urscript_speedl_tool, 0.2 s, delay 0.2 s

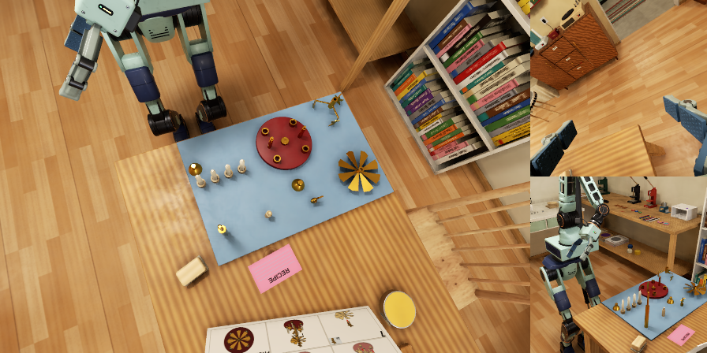R -311 411 307, -63 64 -43, -32 29 90, 138. Base. Camera 701, 10 96 28, 99 -10 0

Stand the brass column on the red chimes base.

speedl(in_tool([0.000, 0.000, 0.000, 0.00, 0.00, 0.00]), a=5)
rq_move(0)
set_base([0.037, -0.152, 0.00])
